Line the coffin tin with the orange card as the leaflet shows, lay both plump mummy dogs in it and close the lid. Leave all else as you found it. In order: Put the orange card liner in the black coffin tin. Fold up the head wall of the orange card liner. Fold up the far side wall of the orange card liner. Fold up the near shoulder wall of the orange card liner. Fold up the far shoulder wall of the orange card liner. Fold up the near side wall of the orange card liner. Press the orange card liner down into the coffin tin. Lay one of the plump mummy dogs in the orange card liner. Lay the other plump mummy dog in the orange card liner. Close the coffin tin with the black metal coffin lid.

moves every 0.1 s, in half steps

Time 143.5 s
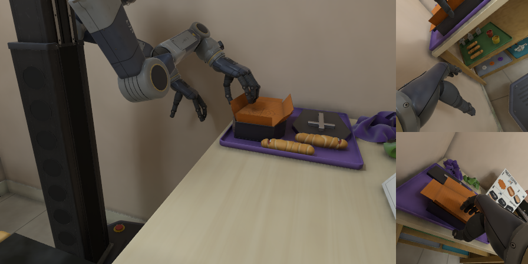C522 R533557463519598489586478454057t515511624i521583625m504583625r488583622l472585609e468533411 L490584501500600500404500527096t515512623i521394624m504394625r487393622l472396602e393508504

R497482500
R497476500
R497474500
R494474500
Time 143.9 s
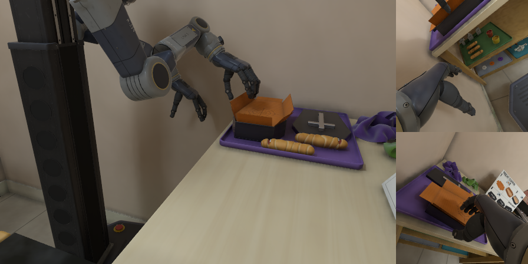C522 R533553463519598489586478454057t515511624i521583625m504583625r488583622l472585609e469532412 L490584501500600500404500527096t515512623i521394624m504394625r487393622l472396602e393508504

R494474500
R496474499
R497472500
R497478500
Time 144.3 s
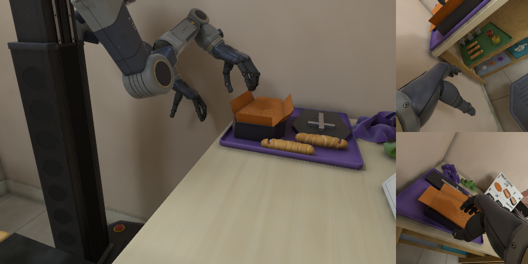C522 R532547463519598489586478454057t515511624i521583625m504583625r488583622l472585609e470531414 L490584501500600500404500527096t515512623i521394624m504394625r487393622l472396602e393508504

hold
hold
hold
Rt500498500i500502500
Rt500487501i500515498m500508500r500503500l500501500
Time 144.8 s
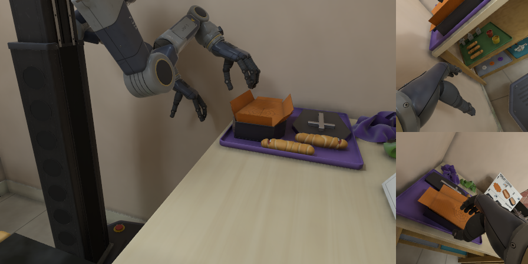C522 R532545463519598489586478454059t515510624i521584625m504583625r488583622l472586609e471530414 L490584501500600500404500527096t515512623i521394624m504394625r487393622l472396602e393508504

Rt497472496i500527494m500521497r500515498l499509497
Rt498463488i500536487m500538488r500529494l498522490
Rt501466483i500532485m500537485r500538487l498530482
Rt501478485i500521487m500524488r500529488l499528481
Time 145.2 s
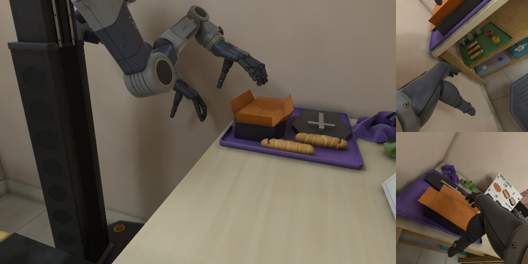C522 R532546463519598489586478454096t514470613i521623612m504622613r487617614l471611597e471530414 L490584501500600500404500527096t515512623i521394624m504394625r487393622l472396602e393508504

Rt501490491m500513492l499518484
Rr500509493l499510490
hold
R500498497500498500500i500501500r500504497
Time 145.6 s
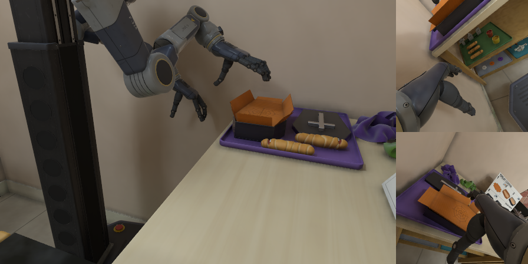C522 R532545463519598489586478454096t515464607i521629607m504630608r487630605l469625584e471530414 L490584501500600500404500527096t515512623i521394624m504394625r487393622l472396602e393508504

R501494496500492500500
R501492493501486501500
R503494491500482503500
R506494491500480503500
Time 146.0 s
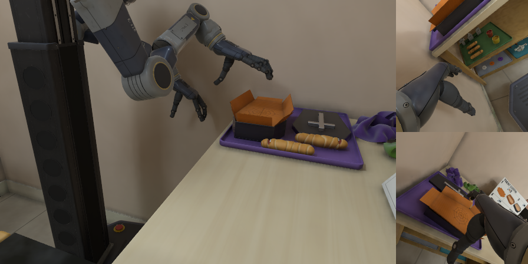C522 R533544462518598491591480464096t515464607i521630607m504630608r487631605l469625583e470532411 L490584501500600500404500527096t515512623i521394624m504394625r487393622l472396602e393508504

R506492491500480503500
R506494491501478504500
R506494491501476504500
R507492490500476503500
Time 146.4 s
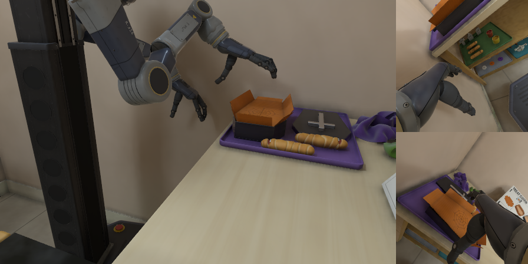C522 R535543461517598495596483480096t515464607i521630607m504630608r487631605l469625583e469533407 L490584501500600500404500527096t515512623i521394624m504394625r487393622l472396602e393508504

R506490489501474501500
R507490487503472503500
R508490489501472504500
R508490489500472506500
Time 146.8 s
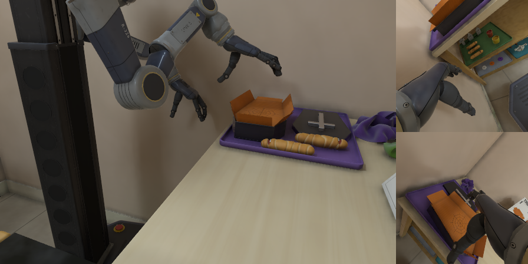C522 R537541459514599499599486501096t515464607i521630607m504630608r487631605l469625583e468535402 L490584501500600500404500527096t515512623i521394624m504394625r487393622l472396602e393508504

R508490489501470504500
R510490490501470504500
R508490489501470504500
R508494489500468503500
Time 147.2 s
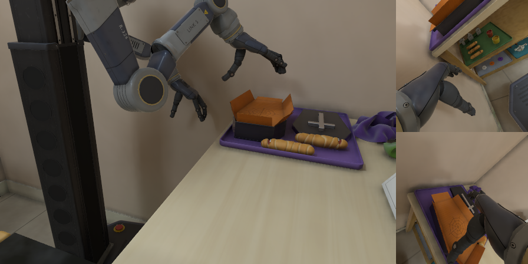C522 R539539457511599503597489524096t515464607i521630607m504630608r487631605l469625583e468535399 L490584501500600500404500527096t515512623i521394624m504394625r487393622l472396602e393508504

R507500490499468504500
R506504489499468504500
R507506487499468504500
R508506489500468503500
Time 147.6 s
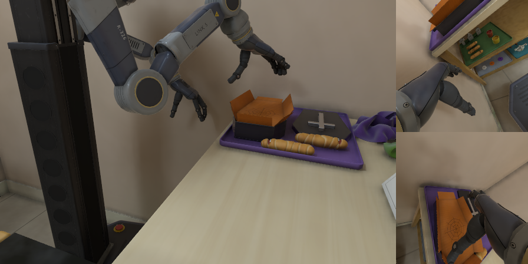C522 R541540455507600503588492547096t515464607i521630607m504630608r487631605l469625583e469535396 L490584501500600500404500527096t515512623i521394624m504394625r487393622l472396602e393508504

R507504490500468503500
R507506490499468504500
R507506490499468504500
R506506491499470504500
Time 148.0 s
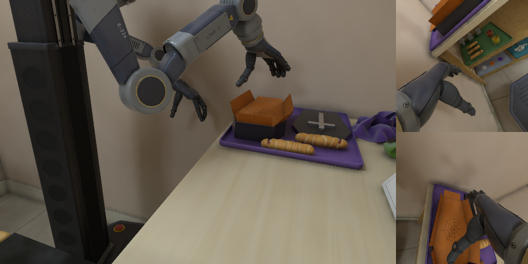C522 R543542453503600504574495567096t515464607i521630607m504630608r487631605l469625583e471534393 L490584501500600500404500527096t515512623i521394624m504394625r487393622l472396602e393508504

R506504491499470504500
R506504491499470501500
R504504493499470501500
R504504493499472504500
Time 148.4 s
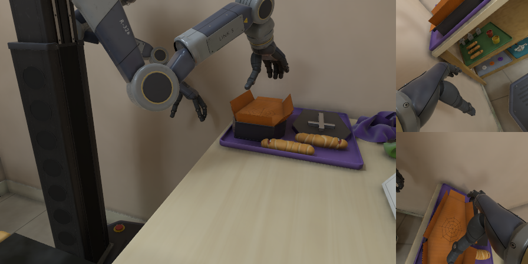C522 R544543451500600503557498582096t515464607i521630607m504630608r487631605l469625583e475532391 L490584501500600500404500527096t515512623i521394624m504394625r487393622l472396602e393508504

R506504491499472504500
R506508491500476503500
R504516493500480503500
R501524496499484501500
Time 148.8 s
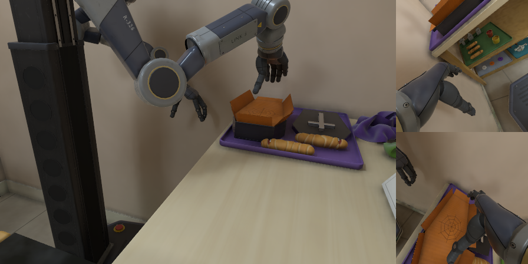C522 R545546450497600502542500591096t515464607i521630607m504630608r487631605l469625583e479530390 L490584501500600500404500527096t515512623i521394624m504394625r487393622l472396602e393508504

R500532497500488500500
R499536499500492500500
R499534499500492500500
R499532499500492500500
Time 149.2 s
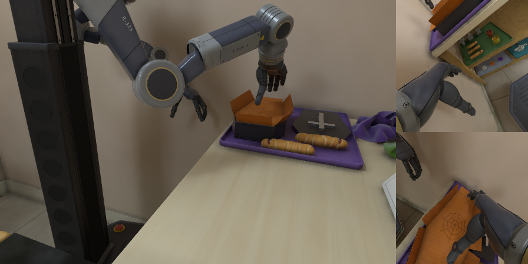C522 R546554450497600501535500594096t515464607i521630607m504630608r487631605l469625583e478530390 L490584501500600500404500527096t515512623i521394624m504394625r487393622l472396602e393508504

R497530500500494500500
R497520500501496499500
R497508500
hold
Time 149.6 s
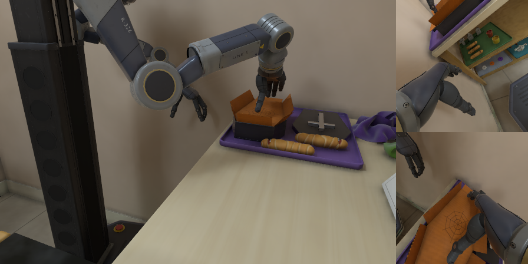C522 R546557450497600502533499595096t515464607i521630607m504630608r487631605l469625583e477531390 L490584501500600500404500527096t515512623i521394624m504394625r487393622l472396602e393508504

hold
hold
R499502499
R499504499
R497506500
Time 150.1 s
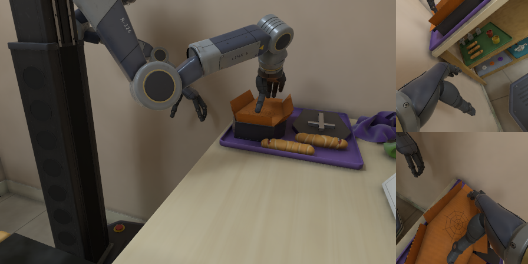C522 R546558450497600502533499595096t515464607i521630607m504630608r487631605l469625583e477531390 L490584501500600500404500527096t515512623i521394624m504394625r487393622l472396602e393508504

R497506500500500497500
R497508500
R497508500
R497508500
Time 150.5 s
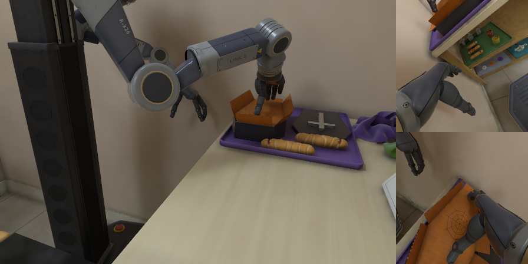C522 R545560450498600502533499595096t515464607i521630607m504630608r487631605l469625583e476532390 L490584501500600500404500527096t515512623i521394624m504394625r487393622l472396602e393508504

R497506500
R499504499
R499502499
hold
R497500500
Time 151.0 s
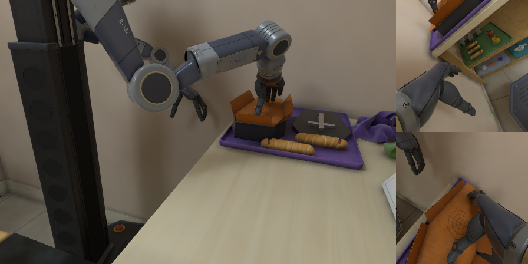C522 R545561450498600502533499595096t515464607i521630607m504630608r487631605l469625583e475532390 L490584501500600500404500527096t515512623i521394624m504394625r487393622l472396602e393508504

hold
R499500499
hold
R497500497
hold
R497500497
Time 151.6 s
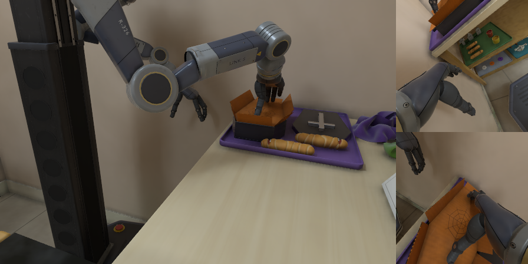C522 R545562450498600502533499595096t515464607i521630607m504630608r487631605l469625583e475532390 L490584501500600500404500527096t515512623i521394624m504394625r487393622l472396602e393508504

R499502499
R497502500
R496502499
R496502499
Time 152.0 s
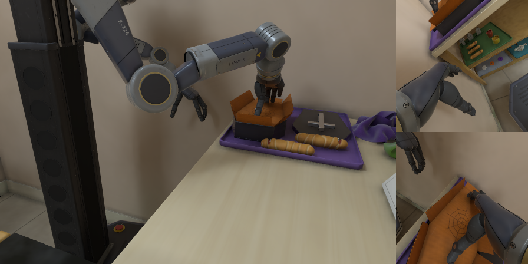C522 R545562449498600502533499595096t515464607i521630607m504630608r487631605l469625583e475532390 L490584501500600500404500527096t515512623i521394624m504394625r487393622l472396602e393508504

R499502499
R499502499
hold
R497502500500498500500
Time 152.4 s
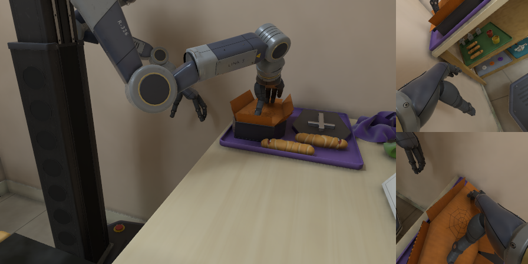C522 R545563449498600502533499595096t515464607i521630607m504631608r487631605l469625583e475532390 L490584501500600500404500527096t515512623i521394624m504394625r487393622l472396602e393508504

R497504500
Rm500499501
R497504500
R499506501
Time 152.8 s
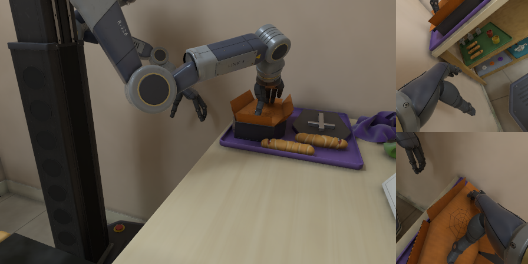C522 R545563449499600503532498595096t515464607i521630607m504631607r487631605l469625583e474532390 L490584501500600500404500527096t515512623i521394624m504394625r487393622l472396602e393508504

hold
R499508499
hold
R497510500
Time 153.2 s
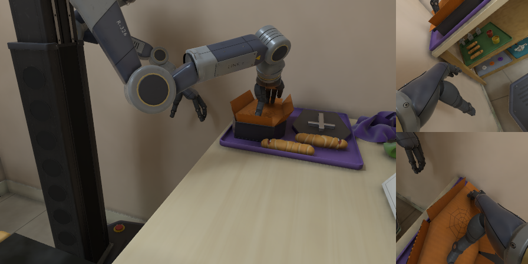C522 R545563449499600503532497595096t515464607i521630607m504631607r487631605l469625583e474533390 L490584501500600500404500527096t515512623i521394624m504394625r487393622l472396602e393508504

R497510500t501500499m500498502
R497510500
R497512500496500501500t501500500
Rm500498503
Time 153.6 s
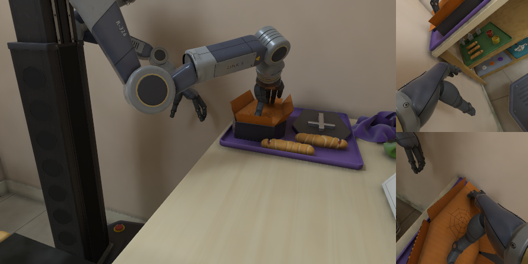C522 R545564449500600504532496595096t515464605i521630607m504631607r487631605l469625583e474533390 L490584501500600500404500527096t515512623i521394624m504394625r487393622l472396602e393508504

R497512500
Rm500497503
hold
Rm499497503
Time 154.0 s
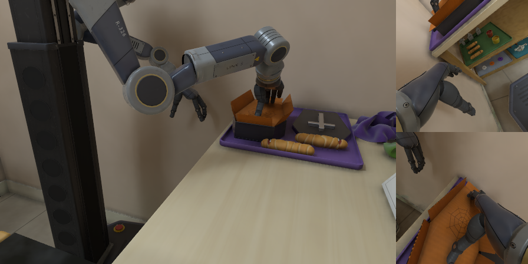C522 R545564449500600504532496595096t515463606i521630607m504631607r487631605l469625583e474533390 L490584501500600500404500527096t515512623i521394624m504394625r487393622l472396602e393508504

hold
hold
Rm499496503
hold
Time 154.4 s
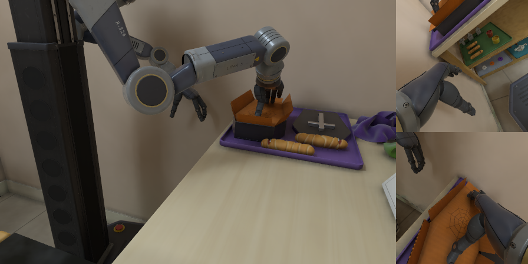C522 R545564450500600504532496595096t515463606i521630607m504631607r487631605l469625583e474533390 L490584501500600500404500527096t515512623i521394624m504394625r487393622l472396602e393508504

R496512499
R496512496493500504500m499496504
hold
Rt500500501m500495504
R497510497493500504500m500494504
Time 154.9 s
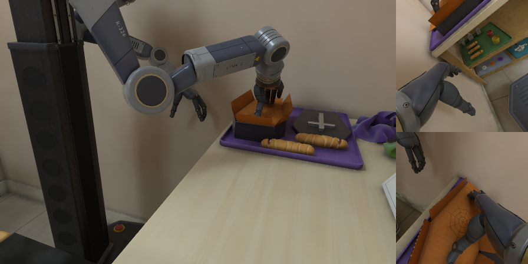C522 R545564449500600504532496595096t515463606i521630607m504632607r487631605l469625583e474533389 L490584501500600500404500527096t515512623i521394624m504394625r487393622l472396602e393508504

hold
R497510497492500503500m500493504
R496510496t499501500
R494510494492500506500t500501500m500492505
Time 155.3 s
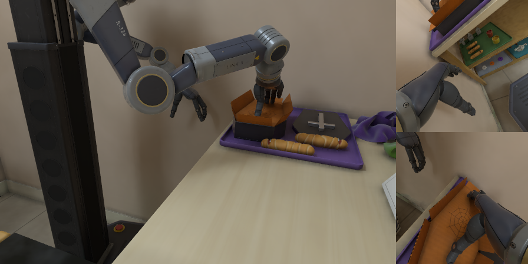C522 R545563449500600503532497595096t515463607i521630607m504633607r487631605l469625583e474533389 L490584501500600500404500527096t515512623i521394624m504394625r487393622l472396602e393508504

Rt500500499m500491505
R496510496
R496510496492500503500m500489506
R494510494
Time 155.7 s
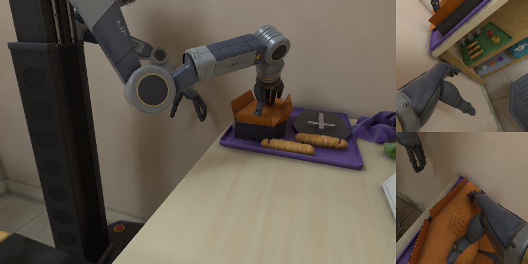C522 R545563449500600502532499595096t515464606i521630607m504634607r487631605l469625583e474533389 L490584501500600500404500527096t515512623i521394624m504394625r487393622l472396602e393508504

Rm500488506
Rm501487506
hold
Rm501486507
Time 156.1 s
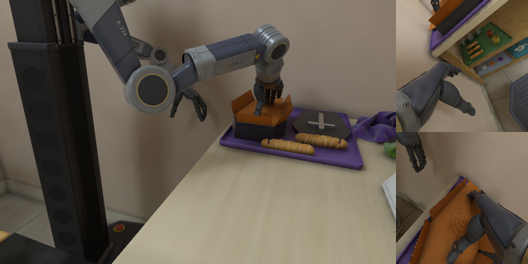C522 R545563449500600501532499595096t515464606i521630607m503633607r487631605l469625583e474533389 L490584501500600500404500527096t515512623i521394624m504394625r487393622l472396602e393508504

Rm501486507
Rm501486507
hold
Rm501485507
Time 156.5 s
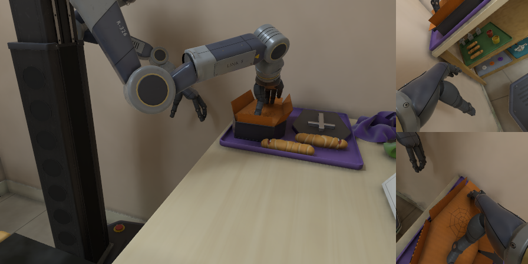C522 R545563449500600501532499595096t515464606i521630607m504632607r487631605l469625583e474533389 L490584501500600500404500527096t515512623i521394624m504394625r487393622l472396602e393508504

hold
Rm501485507
Rm501485507
Rm501485507
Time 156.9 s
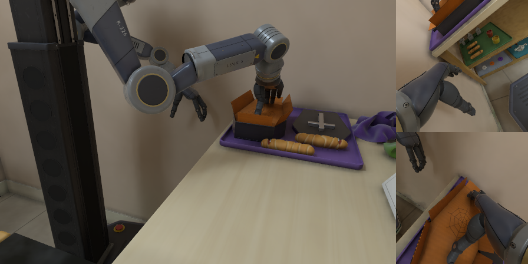C522 R545563449500600501532499595096t515464606i521630607m504631607r487631605l469625583e474533389 L490584501500600500404500527096t515512623i521394624m504394625r487393622l472396602e393508504

hold
hold
hold
hold
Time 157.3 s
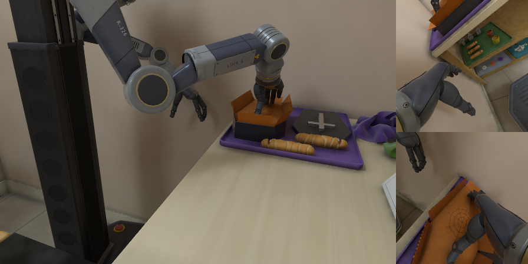C522 R545563449500600501532499595096t515464606i521630607m504630608r487631605l469625583e474533389 L490584501500600500404500527096t515512623i521394624m504394625r487393622l472396602e393508504

hold
hold
Rm500486507
hold
